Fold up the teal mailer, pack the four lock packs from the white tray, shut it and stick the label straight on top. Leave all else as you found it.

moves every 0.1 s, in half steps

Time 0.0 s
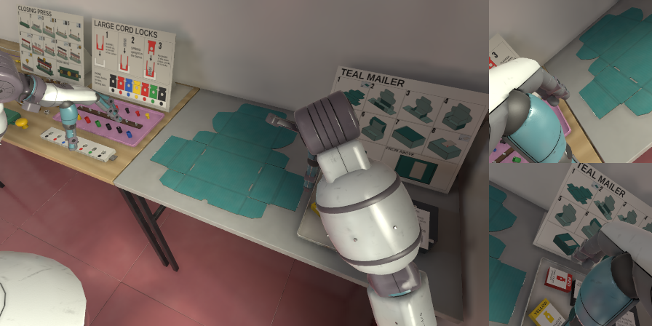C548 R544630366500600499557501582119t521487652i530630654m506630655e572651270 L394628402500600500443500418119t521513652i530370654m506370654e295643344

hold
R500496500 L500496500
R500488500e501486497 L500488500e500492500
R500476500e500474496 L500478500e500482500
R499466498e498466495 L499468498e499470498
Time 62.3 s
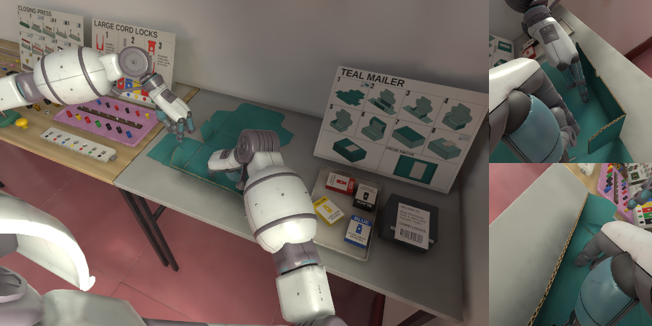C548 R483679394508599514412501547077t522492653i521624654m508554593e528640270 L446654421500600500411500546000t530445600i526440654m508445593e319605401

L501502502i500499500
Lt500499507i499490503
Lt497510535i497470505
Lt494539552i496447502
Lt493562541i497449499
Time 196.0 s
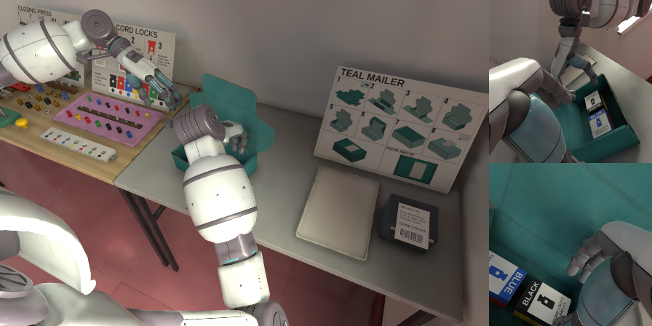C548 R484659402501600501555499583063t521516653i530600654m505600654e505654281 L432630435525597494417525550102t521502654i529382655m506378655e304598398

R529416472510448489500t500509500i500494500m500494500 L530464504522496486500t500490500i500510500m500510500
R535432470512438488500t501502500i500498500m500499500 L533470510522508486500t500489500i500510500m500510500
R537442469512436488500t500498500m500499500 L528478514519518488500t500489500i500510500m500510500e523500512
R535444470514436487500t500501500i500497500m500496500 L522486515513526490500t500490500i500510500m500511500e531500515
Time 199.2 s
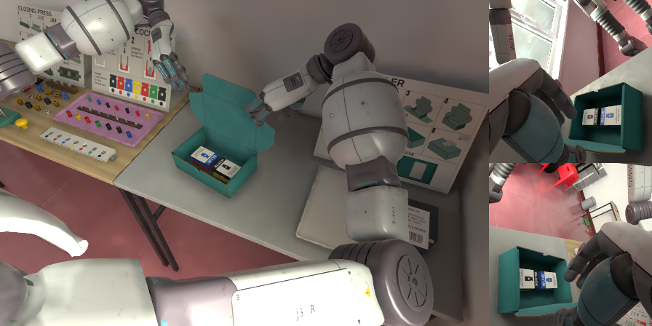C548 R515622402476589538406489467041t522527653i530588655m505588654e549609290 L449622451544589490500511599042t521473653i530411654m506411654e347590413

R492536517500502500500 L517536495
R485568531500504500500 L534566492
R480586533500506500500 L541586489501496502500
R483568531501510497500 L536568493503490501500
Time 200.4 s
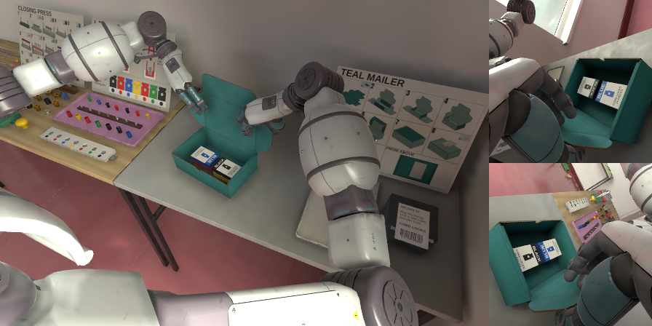C548 R508640409497592539401492511041t521527653i530588655m506589654e545619282 L458641446538592510458508590042t521473653i530411654m506410655e338602407

R487498495494538501500 L500498485496462506500t500499500
R486496497494538501500t500501501m500500501 L500498485496462506500t501493499i500503499m500502499
R483498496493538503500 L502496484495462509500t501488498i500507499m500504499e465494496
R484498498491536504500 L504496483495464509500t501485498i500508499m500505499e471492498
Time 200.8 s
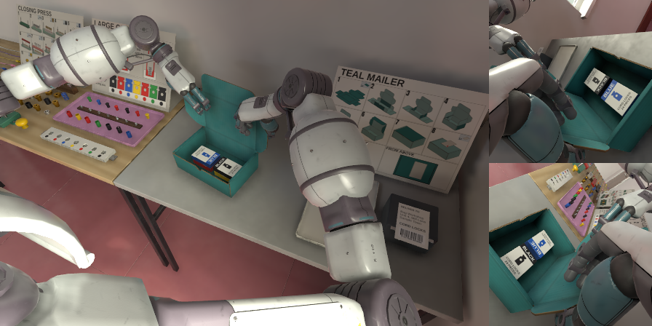C548 R506640408506594533407493537043t521525654i530588655m506589655e545620278 L458640444529594516435508576036t521470652i530415654m506412654e331603406

R482496499491536504500t501503500 L506496484492464508500t501489498m500504499e477494497
R481498502492536506500 L508498483492464506500t501493499i500502500m500503500
R478498505492538506500 L512496482490464507500t501497499m500502500
R475498507491536508500t501504499 L515496478490464507500t500499501i500498501
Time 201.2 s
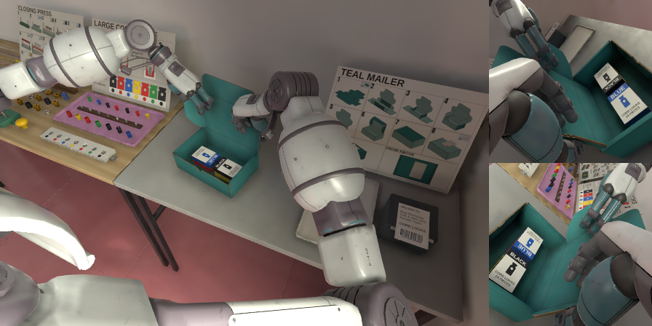C548 R503640408509596526418493557043t521525654i530588655m506589655e544621278 L459640441521596517420507559027t521465652i530420653m506416653e327602405

R470498511491536508500 L520496476489464505500t500500501
R467498514491532508500i500497500m500497500 L524498474489466505500t501496499i501500500
R476502506493520503500t501503500i500494500m500494500 L513502479494480507500t503483495i500508497m500503499
R491504495493506499500t501502500i500494500m500494500 L498504490499494507500t505470490i500517495m500508498
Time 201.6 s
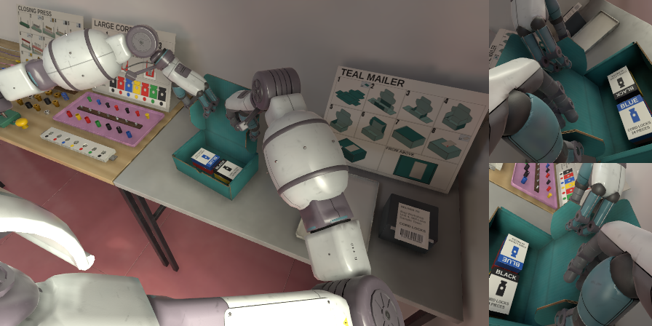C548 R497639410509598516435494576039t520526653i530585655m506585655e541624281 L462640436512598514407506537024t520464652i530421653m506418653e328602405

R499504492i500494500m500494500 Lt505467488i499519494m500510497
Ri500494500m500494500 Lt504477491i500512496
Ri500494500m500494500 L500498500t503480492i500513495m500508498
Ri500493500m500494500 Lt503480492i500515495
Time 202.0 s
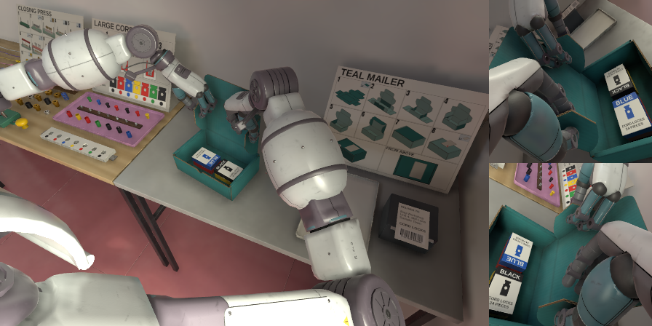C548 R497640408510598514435496576031t520525654i530578655m506577655e542623281 L461640436511598514407505537000t522447648i530430651m506427651e327601405

Ri500493500m500494500 Lt503479491i499516494m500507498
Ri500493500m500494500 Lt504477490i499517494m500508498
Ri500493499m500494499 Lt504476489i499518493m500509498
Ri500493499m500494499 Lt504475489
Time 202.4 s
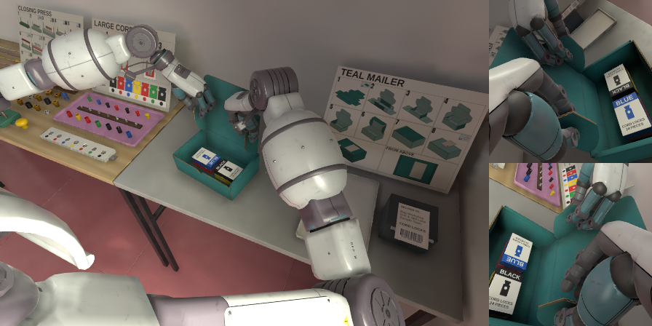C548 R497640408510598514435496576023t521526654i530569655m506569655e542623281 L461640436511598514407505537000t522448649i531432652m506429652e327601405

Rt501505499i500498499m500499499 Lt504473488i498519492m501509497
Rt502519496i499492496m500497498
Rt503533491i499484492m500493496 Lt504472487i499520491m501510496
Rt504540486i499479490m501490495
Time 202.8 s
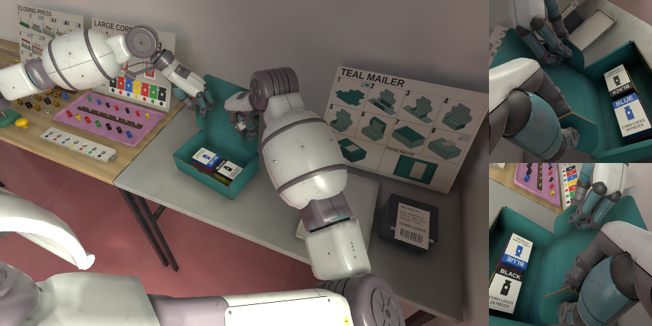C548 R497640408510598514435496576008t522535652i529561652m506566653e542623281 L461640436511598514407505537000t521449650i527432652m506430653e327601405

Rt504529488i500485492
Rt504530488i499480491m500493498
Rt504530488i499479491m500493498
Rt504531488i500477490m500491497
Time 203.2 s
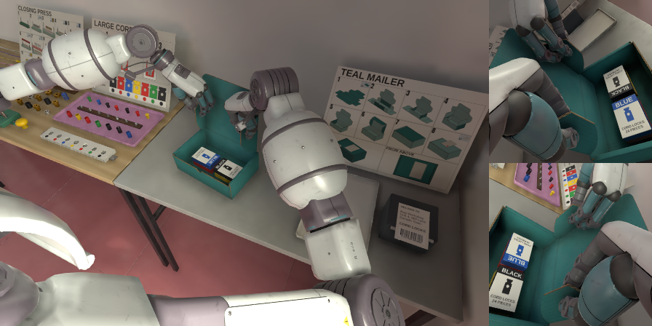C548 R497640408510598514435496576000t521541651i529558652m506559651e542623281 L461640436510599514407505537000t520449650i525432652m507432653e327601405

Rt504533487
hold
Rt505535485i499480489
Lt506471486i504521490m500507496
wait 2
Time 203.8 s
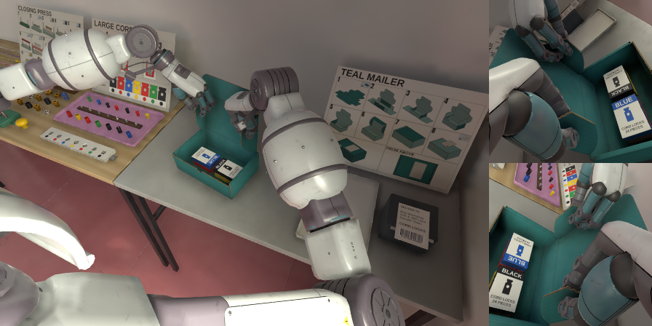C548 R497640408510599514435496576000t521540652i530556652m505558652e542623281 L461640436510598514407505537000t520449650i525432652m506432652e327601405

R489506490511496491500 L487506490513504494500
R480512478521492482500 L473512479525508487500
R473518468527492477500 L465518470529508481500
R475516467529494476500 L467514471530506478500e422512466
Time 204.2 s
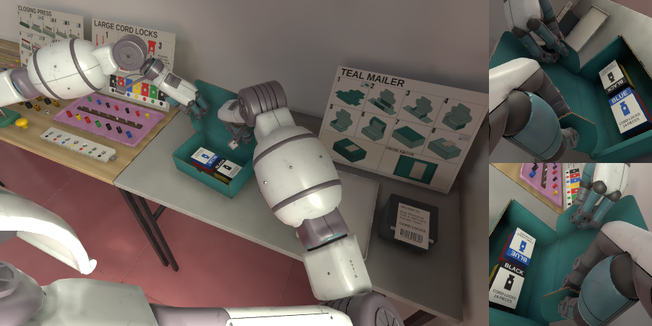C548 R495642406518595526432494573000t521540652i530556652m505558652e542625274 L457642433518595526409507541000t520449650i525432652m506431652e318603402

R476520469529496476500 L473520473531504480500
R479524472529498476500 L479524472531502480500
R480526474530498478500 L482526473530500478500
R480528474532500477500 L482530475530500478500
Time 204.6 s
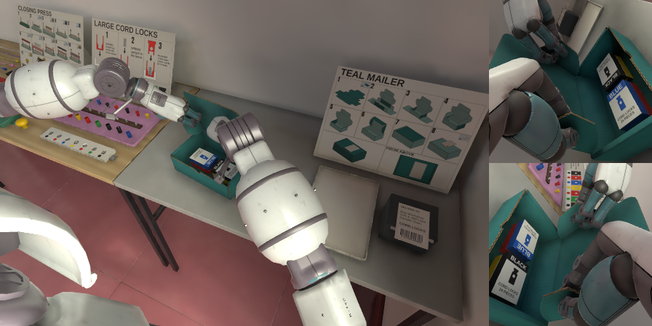C548 R491645401532584544429490570000t521540652i530556652m505558652e540630261 L453645429532584545411510544000t520449650i525432652m506431652e304607394

R482530475532500477500 L483532477530500478500
R481532478532500477500 L483534477530500478500
R484534479532500477500 L484536479530500478500
R485532480528500479500 L488536481528500479500
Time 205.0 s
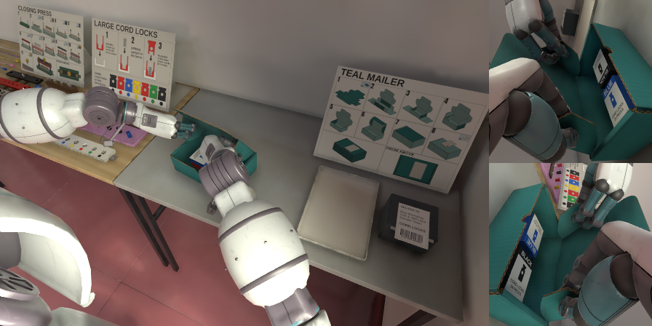C548 R488651396544565562428485567000t521540652i530556652m505558652e532637247 L450651424545565562413515547000t520449650i525432652m506431652e294613383

R490522487520500485500 L493526488520500487500
hold
hold
R502500504499500498500
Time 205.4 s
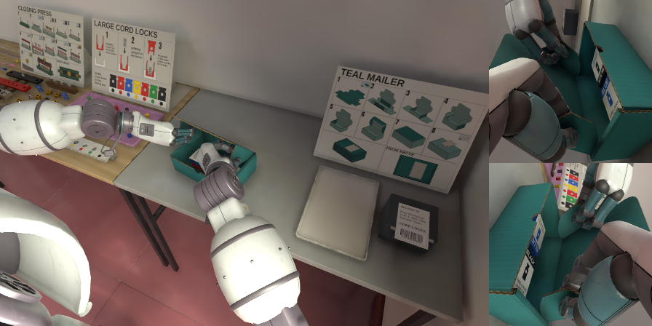C548 R487653395547559566427484566000t521540652i530556652m505558652e528641241 L450653423547559566414515548000t520449650i525432652m506431652e292617378

hold
Li503522490m500507497
Lt503485494i503512495m500504498
Lt499500500i496500500m500501500
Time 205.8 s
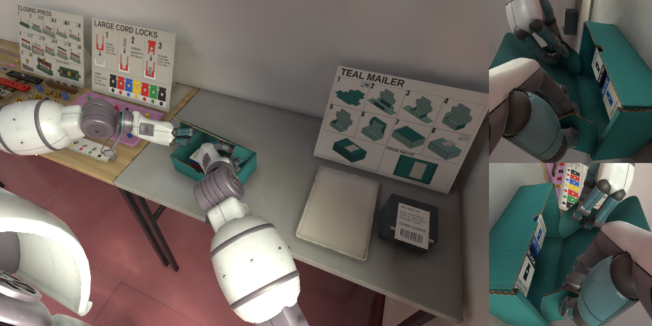C548 R487653395547559566427485566000t521540652i530556652m505558652e528641241 L449653423547558566414515548000t521450650i531432653m506431653e292617378

Li492498500m500499500
Lt500500499
Li499499500m500499500
Rt505535486i498479489 Lt501500500i499499500m500499500
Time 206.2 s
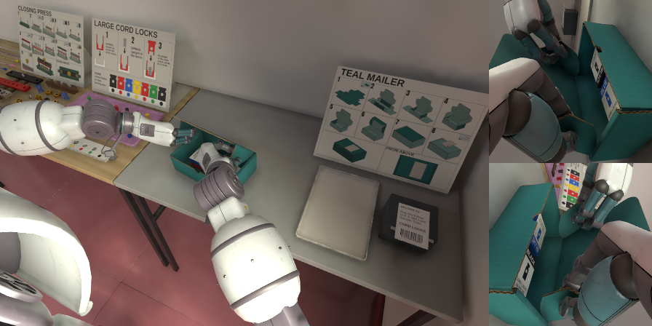C548 R487653395547559566427485566000t521540652i530556652m505558652e528641241 L450653423547559566414515548002t519452650i525430653m506430653e292618378

Lt501504500i499495500m500495500
Lt502513502i501489501m500490501
Lt503518502i502486501m500488501
Lt504517502i503490501m500491501
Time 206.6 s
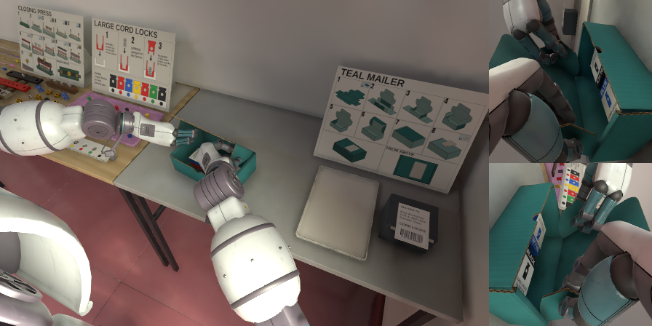C548 R487653395547559566427485566000t521540652i530556652m505558652e528641241 L450653423547559566414515548029t521467652i526418654m506418654e292618378

Lt502507501i503496501m500495501
R500502500 Lt500500501i503499501
L487484486t499497500
L465454461
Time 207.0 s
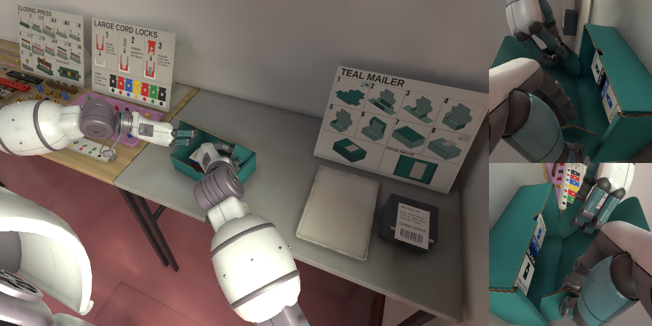C548 R487653395547559566427485566000t521540652i530556652m505559652e528641241 L448652422547559566414515548034t522470653i530415655m506415654e291618378

L436438458
L410444485
Ri498479488m502491495 L398454516497498497500i500501500
L395458530489494494500t500494499i500504499m500502499
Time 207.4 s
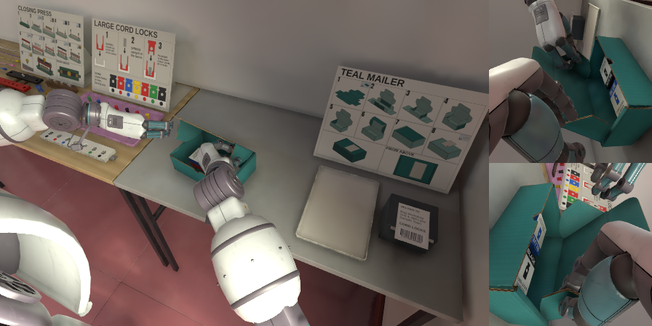C548 R487653395547559566427485566000t521540652i530556652m504559652e528641241 L430640419547559565413517547033t522469653i530416655m506415654e275603374

L416456524477488486500t500499500i500501500m500501500
L451452508463478479500t500497500i500502500m500501500
L483454492451472473500t501490498i500507498m500503499
L504458485446470471500t500501500i500499500m500500501
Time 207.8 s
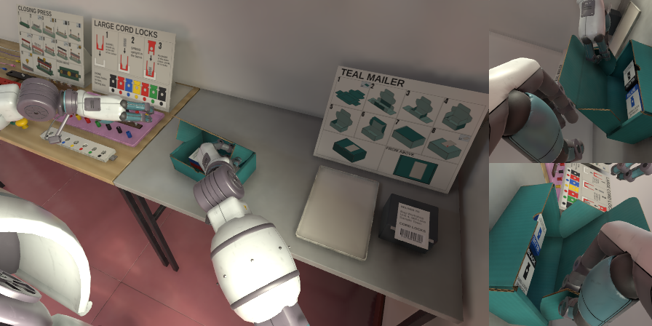C548 R487653395547559566427485566000t521540652i530556652m504559652e528641241 L421631419547569555412540526022t522462652i530422653m506418654e264593368

L514460483448470470500m500499501
L522462480450468470500
L527464477450466472500e541632434
L535466471452462471500t500501501e560638437
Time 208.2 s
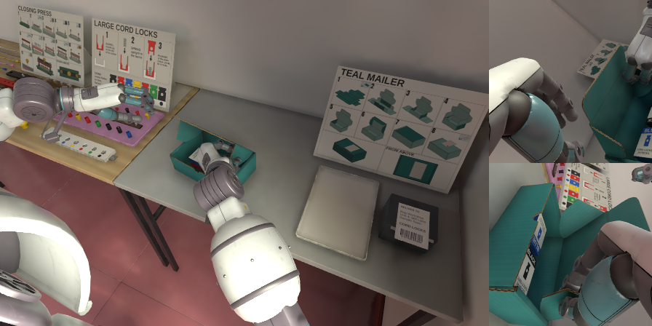C548 R487653395547559566427485566000t521540652i530556652m504559652e528641241 L426624414552576539421560488031t521468653i530417654m506416655e268612358

L548470466461460476500e583638444
L561480460472458482500e607640451
L571482458481458486500e628634459
L585488454490458491500e651624471
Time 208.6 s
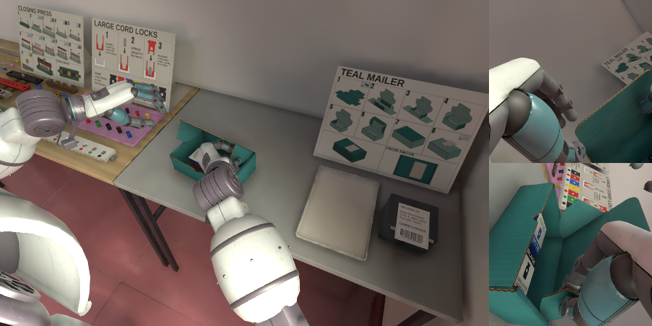C548 R487653395547559566427485566000t521540652i530556652m504559652e528641241 L438620406551577538437564455031t521468653i530417654m506416655e288638349

L598492449496456495500e675610485
Rm503490494 L609494444500454500500e694592498
L611494440503452501500e701568510
L585492454503464501500e652538514
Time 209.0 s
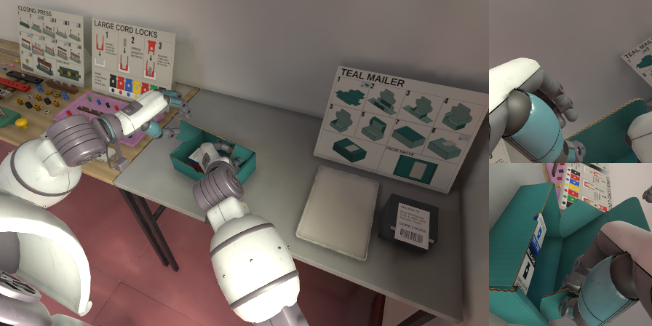C548 R487653395548559566427485567000t521540652i530556652m505559652e528641241 L458619396538576552456564438031t521468654i530417654m506416655e324657347

L542496475
hold
hold
L500500500
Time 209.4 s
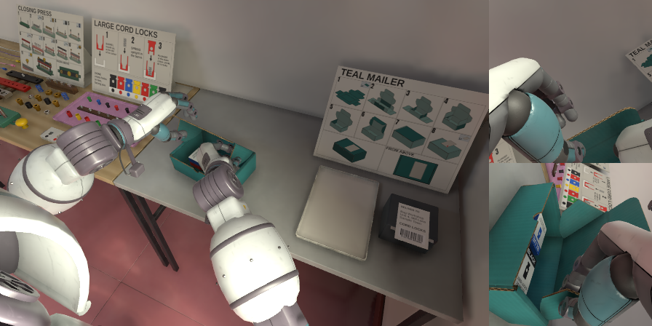C548 R487653395548559566427485566000t521540652i530555652m505559652e528641241 L460618395536576554458565436031t521468654i530417654m506416655e333659348

hold
hold
L504498498
hold
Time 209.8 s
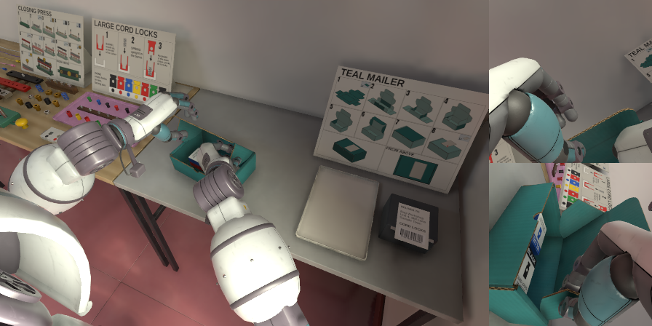C548 R487653395547559566427485566000t521540652i530555652m505559652e528641241 L461618394536576553458564436031t521468654i530417654m506416655e334659348

hold
L502500499
hold
hold
L506520519
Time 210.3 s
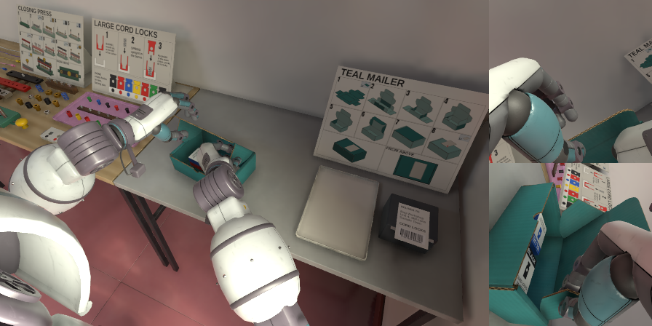C548 R487653395547559566427485566000t521540652i530555652m505559652e528641241 L461618394536576553458564436031t521468654i530417654m506416655e334659348

L512538536498502501500
L515546539
L515536529e492496506
L511522515500500500500
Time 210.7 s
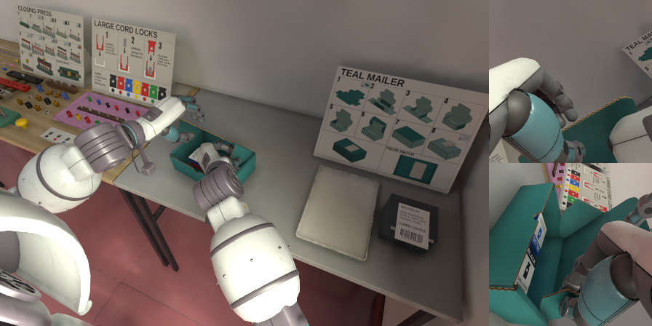C548 R487653395547559566427485566000t521540652i530555652m505559652e528641241 L464626401536577552457564436031t521468654i530417654m506416655e332658349

L502508505
hold
Lt500497500i500501500m500503500
Lt500494500i500504500m500506500
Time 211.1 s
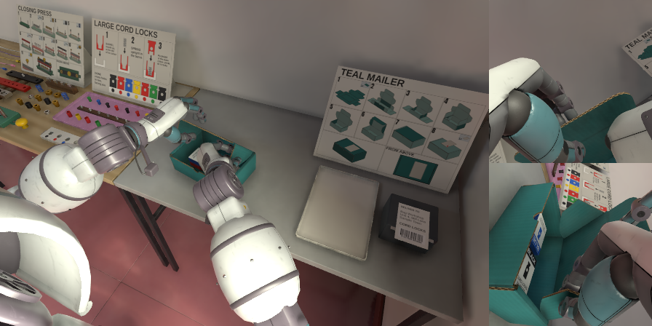C548 R487653395547559566427485566000t521540652i530555652m505559652e528641241 L464627401536577553457564436030t521467654i530417654m506417655e332658349

Lt500494500
Lt500495499i500504500m500506499
Lt500495499i500504500m500506499
Lt500496500i500504500m500505500
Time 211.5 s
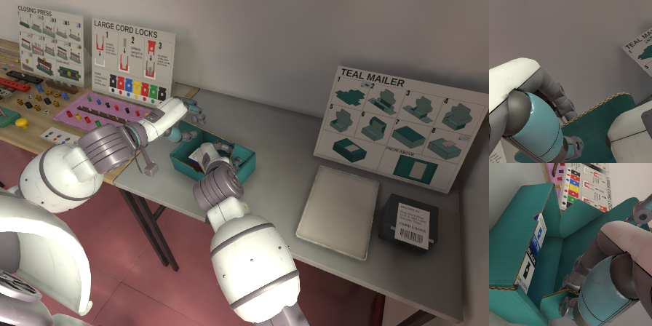C548 R487653395547559566427485566000t521540652i530555652m505559652e528641241 L464627401536577553457564436016t522460653i530422654m506425654e332658349

Li500505500m500504500
Lt500497500i500505500m500504500
Lt500496500i500505500m500501500
Rt507535486i499478488 Lt500496500i500505500m500499500
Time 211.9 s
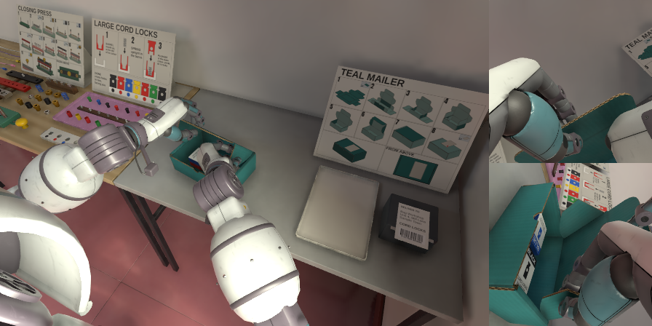C548 R487653395547559566427485566000t521540652i530555652m505559652e528641241 L464627401536577553457564436008t522456653i530428655m506429655e332658349

Lt500496500i500505500
Lt499496500i500500499
Lt499496500i500499500
Ri499479488 Lt500496500
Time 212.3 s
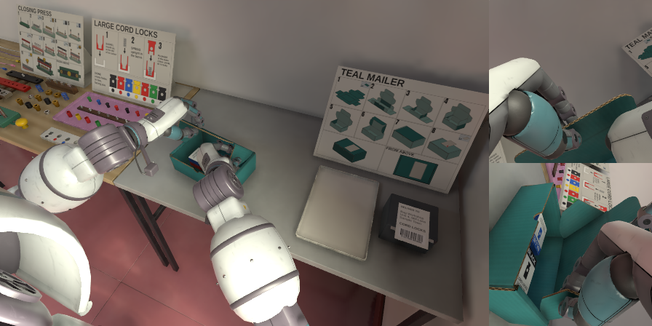C548 R487653395547559566427485566000t521540652i529555652m505559652e528641241 L464627401536577553457564436003t521452653i530429655m506427655e332658349

Lt500498499i500504499m500501499
Lt501495498i500508498m500503499
Lt501492497i500509497m500503499
Lt501492497
Lt501492497i499508497m500502499
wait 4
L498500501
hold
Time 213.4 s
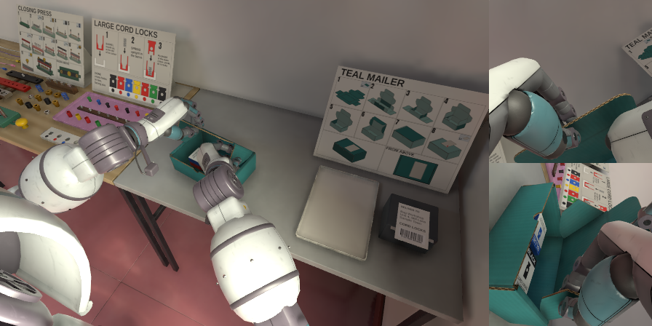C548 R487653395547559566427485566000t521539652i530555652m505559652e528641241 L464627401536577553457564436000t522450652i529431654m506430653e332658349

hold
hold
Rt503519495i499489495m501494497 L497500499
Rt500501500i500499500m500499500
Rt500499500i500501500m500501500
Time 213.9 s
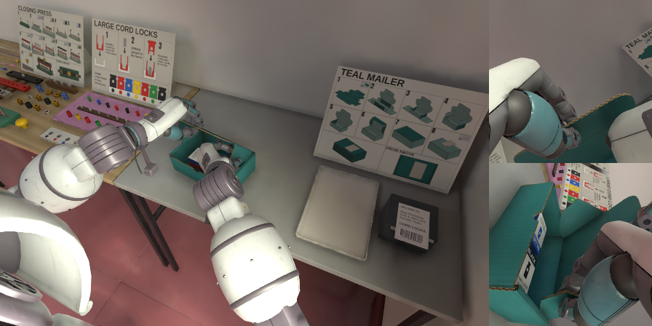C548 R487653395547559566427485566000t521538653i530555652m505559653e528641241 L464627401536577553457564436000t522450652i529431654m506430653e331658349

L498498501
Rt501501499i500505501m500501499
Ri500505501m500501500
Rt501499499i500511502m500506500
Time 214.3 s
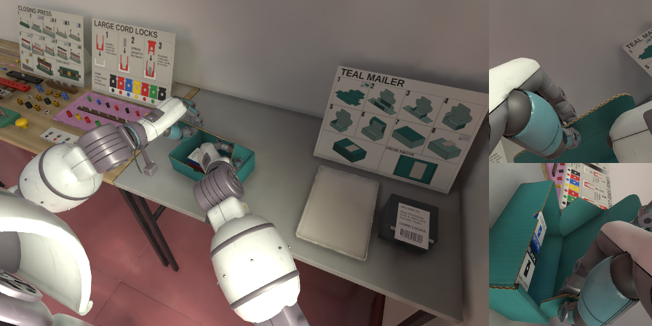C548 R487653395547559566427485566003t520535653i529554652m505561652e528641241 L464627401536577553457564436000t521450652i529431654m506430653e331658349

Rt502496500i501523501m500513501
Rt502492500i500526500m501518501
Rt501490501i500521501m501517502
Rt500494501m501511502
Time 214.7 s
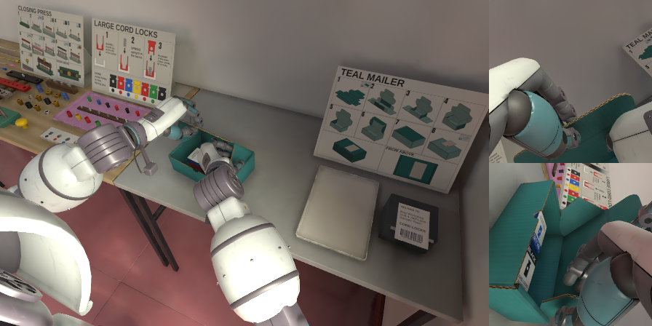C548 R487653395547559566427485566036t522526653i530583654m506581654e528641241 L464627401536577553457564436000t521450652i529431654m506430653e331658349

Rt500499501m500506501
R491484484t500502500m500502500
R474454455t500503500
R481438427t500503500
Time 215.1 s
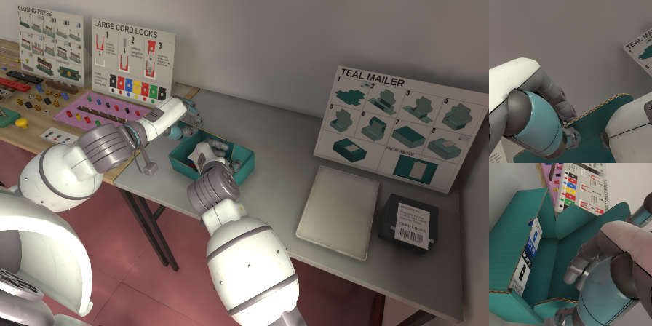C548 R484647390547559566427485566037t522527653i530584654m506585654e528640239 L464627401536577553457564436000t521450652i529431654m506430653e331658349

R514444413t500503500
R556458412499500503500t500497500i500505501m500505500
R578466420495500509500t499493500i500509501m500509500 Lt500492498
R589476448488502523500t500490500i500511500m500511500
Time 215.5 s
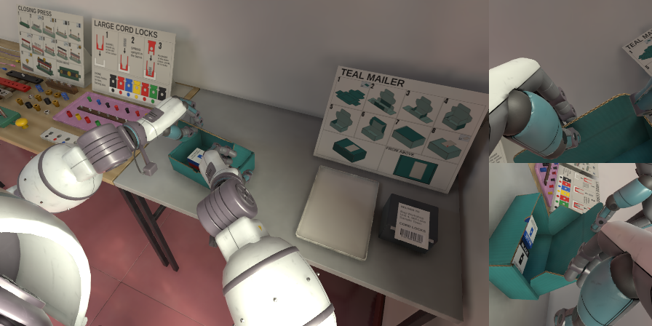C548 R495639373545562565427483567047t521524653i530591655m506592654e539624223 L464626401536577553457564436000t521450653i529431654m506430653e331658349

R593490492480506539500t500491500i500510500m500510500
R593502527473510553500m500506500
R588508547471510559500
R582512552472510560500 L501502502
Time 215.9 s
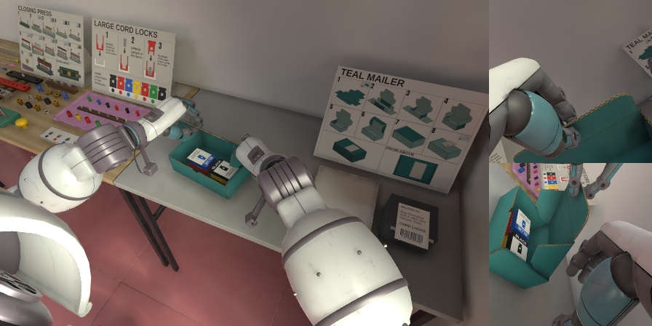C548 R511640377521584549440472575062t521517653i530599655m506599655e553602224 L464626401536577553457564436000t521450653i529431654m506430653e331658349

R578514553471512559500e527476556
R568514551468516558500t500498500i500502500m500502500
R554514548465520555500t500495500i500505500m500505500
R539514544463526551500t500492500i500508500m500508500
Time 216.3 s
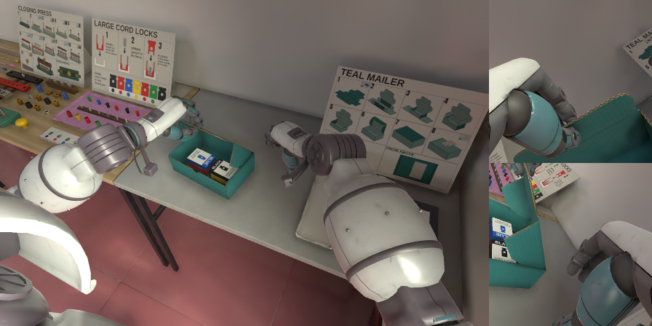C548 R523644386490596527461471587069t521514654i530603655m506603655e557601236 L464626401536577553457564436000t521450653i529431654m506430653e331658349

R524518540461530545500t500490500i500510500m500510500
R515518535459532542500t500489500i500511500m500511500
R507516532458534538500t500489500i500511500m500511500
R502516530456536534500t500491500i500508500m500508500
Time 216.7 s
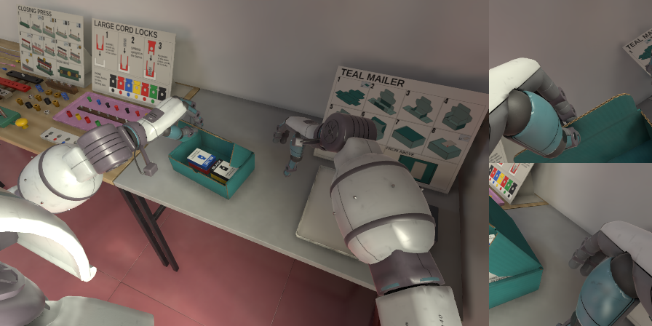C548 R524647392464593504489491599097t521500654i530617655m506617655e555608249 L464626401536577553457564436000t521450653i529431654m506430653e331658349

R498518529454536533500
R497518528454534533500m500502500
R496520526455534533500
R498520525455536533500
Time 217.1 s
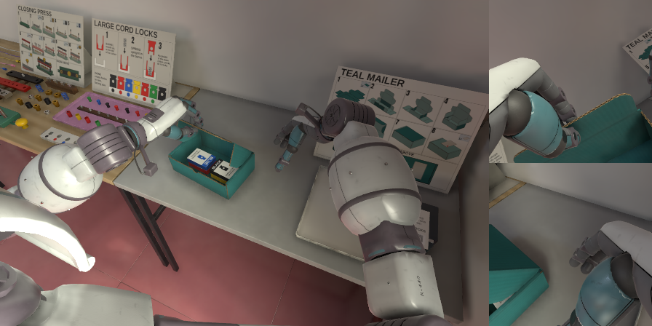C548 R522650397442580487511524596103t521496654i530620655m506620655e553611263 L464626401536577553457564436000t521450653i529431654m506430653e331658349

R496520526455536533500
R496520526455534533500e490504557
R495522524455534533500
R496522521454534533500
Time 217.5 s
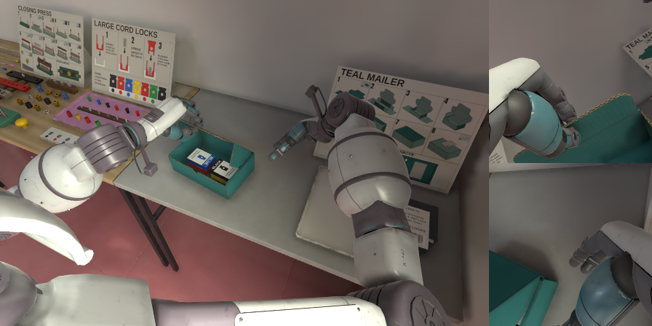C548 R520653401421558481523558578103t521496654i530620655m506620655e551613274 L464626401536577553457564436000t521450653i529431654m506430653e331658349

R495524519454534533500
R488522523455534533500t500502500i500499500m500498500
R476520530459532531500m500499500
R461518537467526523500t500514502i500491501m500495500
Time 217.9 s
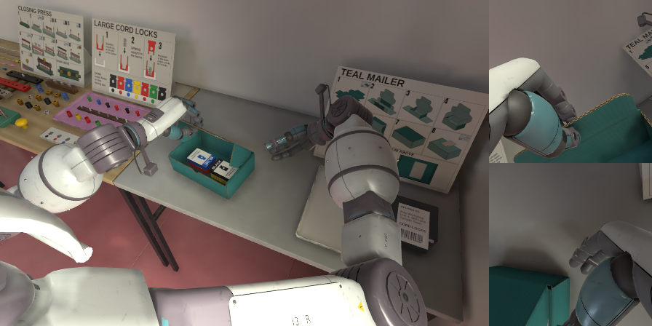C548 R516657407406532487522583551099t521498654i530618655m506618655e547616284 L464626401536577553457564436000t521450653i529431654m506430653e331658349

R448512540480514513500t500500499i500499500m500499500
R439504540t500506500i500497500m500497500
R437500541498500501500t501517500i500490501m500493500
R438502538t500496499i500502499m500501500
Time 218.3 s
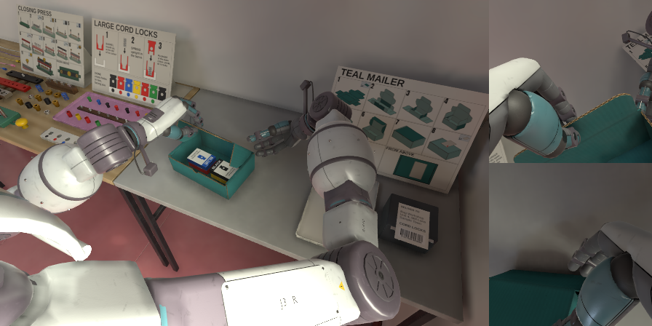C548 R504657415405528488520587544078t522512655i530609656m506612655e542619292 L464626401536577553457564436000t521450653i529431654m506430653e331658349

R439502540498498501500e480504539
R438502538e480502539
R439500540
R449500533
